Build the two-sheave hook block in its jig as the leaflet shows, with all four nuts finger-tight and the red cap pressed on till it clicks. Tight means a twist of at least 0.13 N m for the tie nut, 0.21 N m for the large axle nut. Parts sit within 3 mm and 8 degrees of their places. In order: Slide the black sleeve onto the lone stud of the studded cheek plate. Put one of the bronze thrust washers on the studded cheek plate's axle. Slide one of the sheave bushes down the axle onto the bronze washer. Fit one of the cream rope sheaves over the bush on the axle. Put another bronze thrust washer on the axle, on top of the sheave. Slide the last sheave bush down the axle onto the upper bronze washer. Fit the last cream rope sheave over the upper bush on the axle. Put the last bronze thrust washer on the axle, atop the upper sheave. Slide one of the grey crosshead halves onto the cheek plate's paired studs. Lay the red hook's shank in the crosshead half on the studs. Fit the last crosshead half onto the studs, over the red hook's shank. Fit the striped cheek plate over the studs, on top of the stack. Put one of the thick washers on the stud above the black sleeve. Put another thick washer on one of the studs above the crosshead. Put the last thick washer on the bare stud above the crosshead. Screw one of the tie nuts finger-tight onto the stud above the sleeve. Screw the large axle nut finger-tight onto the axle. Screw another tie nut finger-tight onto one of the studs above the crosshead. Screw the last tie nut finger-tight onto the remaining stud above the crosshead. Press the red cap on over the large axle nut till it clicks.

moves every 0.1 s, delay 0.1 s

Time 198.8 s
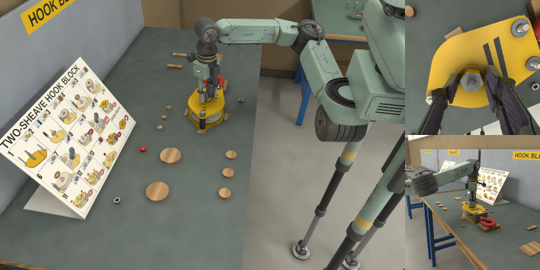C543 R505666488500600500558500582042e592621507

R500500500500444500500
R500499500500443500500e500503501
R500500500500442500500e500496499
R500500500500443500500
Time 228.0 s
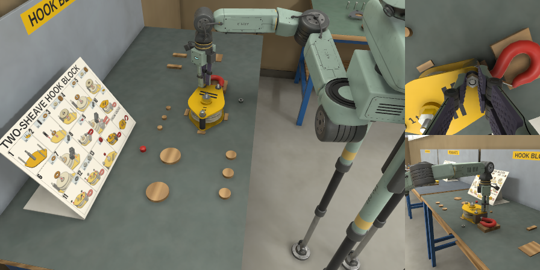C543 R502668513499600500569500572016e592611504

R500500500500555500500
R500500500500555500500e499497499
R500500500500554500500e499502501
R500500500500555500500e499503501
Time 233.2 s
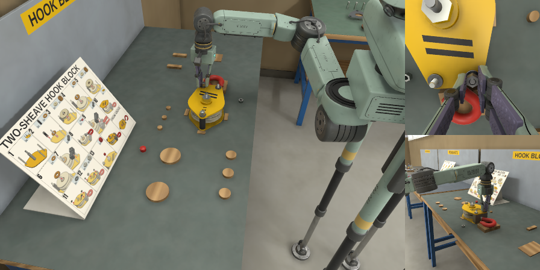C543 R502668513500600499408500539016e592617506

R500500500500556500500
R500500500500557500500
R500500500500558500500
R500500500500557500500e500497499
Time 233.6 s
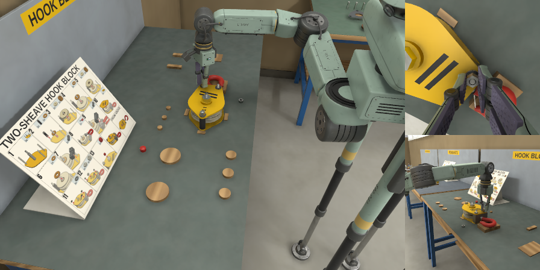C543 R502668513499600500466500594016e592612504

R500500500500556500500
R500500500500557500500e499501500
R500500500500557500500e499503501
R500500500500557500500
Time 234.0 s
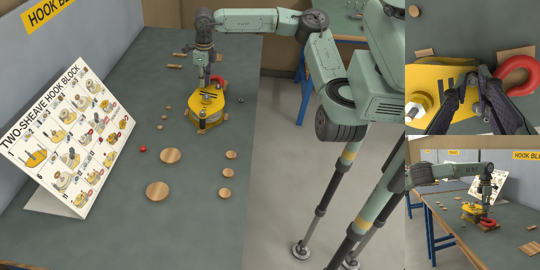C543 R502668513499600500546500589016e593610504

R500500500500556500500e499499500
R500500501500556500500e499503501
R500500501500556500500
R500500501500558500500e499503501
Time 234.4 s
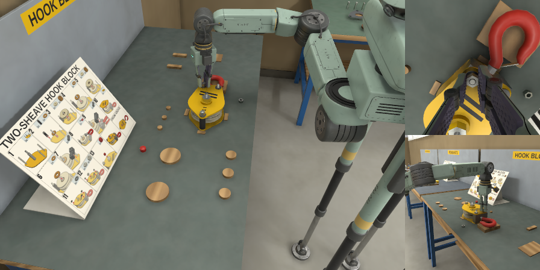C543 R502668513500600501597500526016e592611504

R500500501500558500500
R500500501500557500500
R500500500500556500500e499493497
R500500500500555500500e499503501
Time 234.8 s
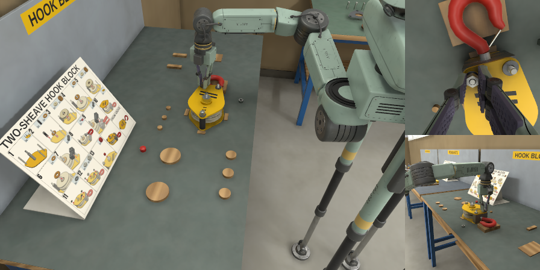C543 R502668513500600500584500446016e592609503

R500500501500540500500
R501500501500522500515
R500500500500506500510
R500500500500493500500
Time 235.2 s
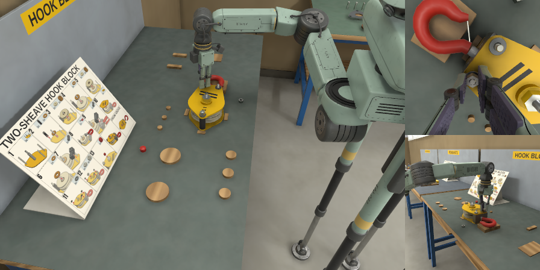C543 R502668513500600500540500408017e592610503

R500500500500474500500
R500500500500456500500e500512504
R500500500500449500500
R500500500500447500500
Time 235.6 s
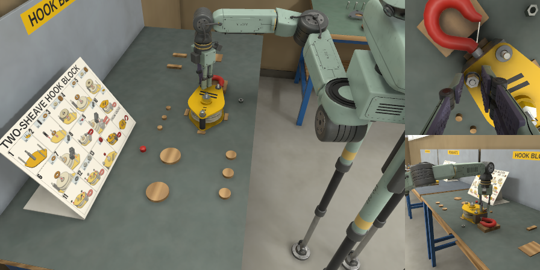C543 R502668513500600500569500428027e592612504

R500500500500446500500
R500500500501447500500
R500500500500446500500
R500501500500447500500
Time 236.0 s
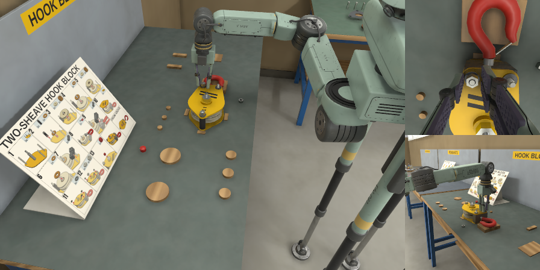C543 R502668513500600501600500497027e592616506

R500500500500447500500
R500500499500447500500
R500500500500447500500
R500500500500446500500
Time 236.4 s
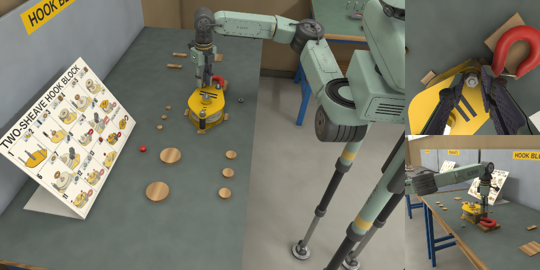C543 R502668513499600500574500568027e592620506

R500501500500447500500
R500500500500447500500
R500500500500448500500
R500500500500446500500e501496499
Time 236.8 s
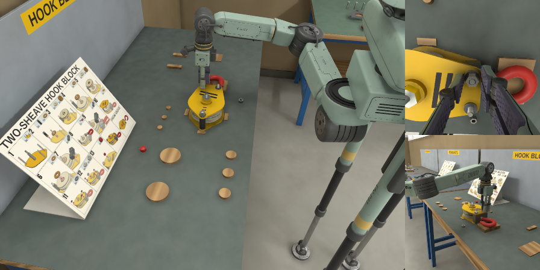C543 R502668513499600500505500600027e591624507

R500500500500447500500
R500499500500447500500
R500500500500447500500
R500501500500447500500e500498500
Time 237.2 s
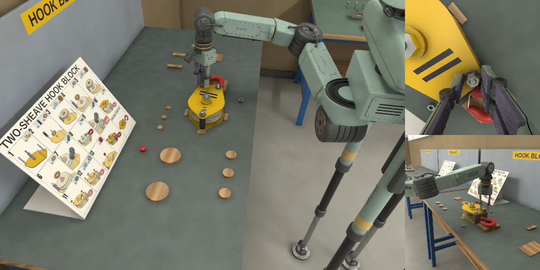C543 R502668513500600499432500574027e591624507

R500500500500447500500e500493499
R500500500500446500500
R500500500500446500500
R500500500500446500500
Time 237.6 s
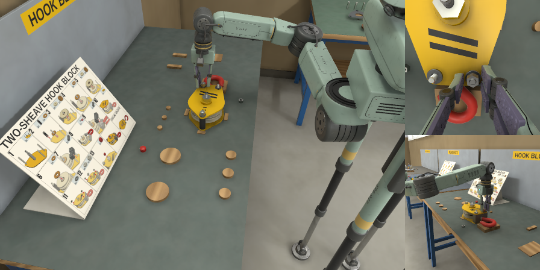C543 R502668513500600499400500506027e591623507

R500500500500446500500e501491498
R500500500500448500484
R500499501500458500500
R500500500500471500500
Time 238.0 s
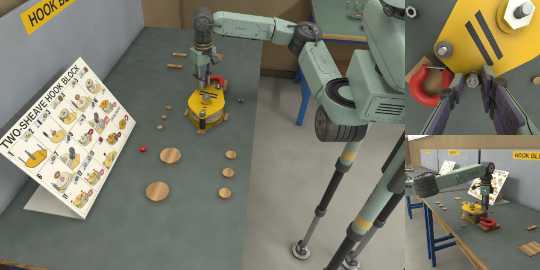C543 R502668513501600500425500434026e591622507

R500501500500485500500
hold
hold
R500500500500500500493
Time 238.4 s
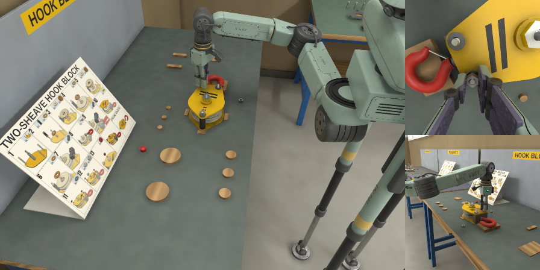C543 R502668513501600500446500416016e590623507

hold
R500500500500500500504
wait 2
R500500500500512500490
R500500500500525500500
R500500500500538500500
R500500500500546500500
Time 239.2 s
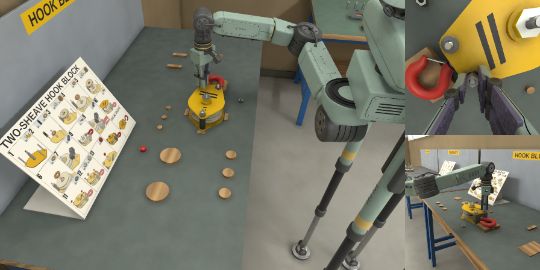C543 R502668513501600499427500432016e590623507

R500500500500550500500
R500500500500551500500
R500500500500551500500
R500500500500551500500
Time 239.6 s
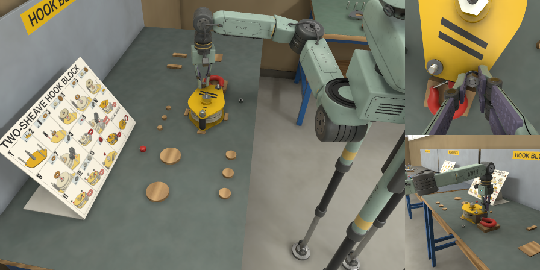C543 R502668513500600499400500499016e591620506

R500500500500552500500e501488497
R500500500500552500500
R500500500500551500500
R500500500500552500500
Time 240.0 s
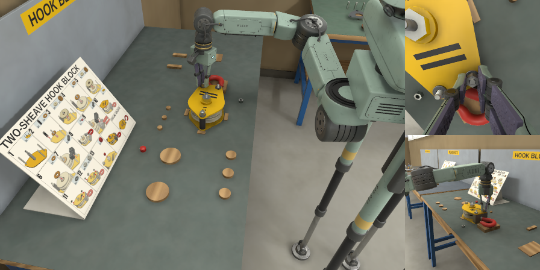C543 R502668513499600499426500568016e592615505

R500500500500552500500
R500500500500553500500
R500500500500552500500e500499500
R500500500500552500500
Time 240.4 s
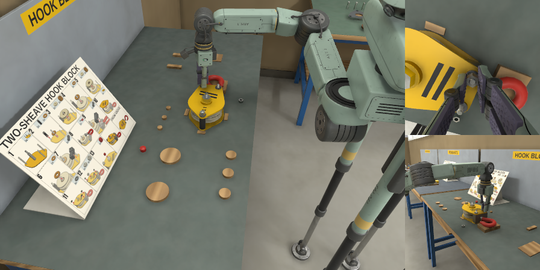C543 R502668513499600500493500600016e592610504

R500500500500552500500
R500500500500552500500e499501500
R500500500500552500500e499504501
R500501500500551500500
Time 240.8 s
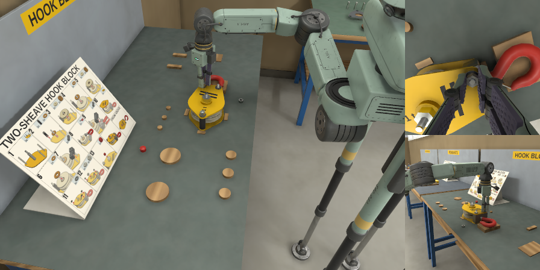C543 R502668513499600500563500578016e592610504

R500501500500552500500e499502501
R500501501500551500500e500505502
R500501501500548500500
R500501500500543500500e500498499
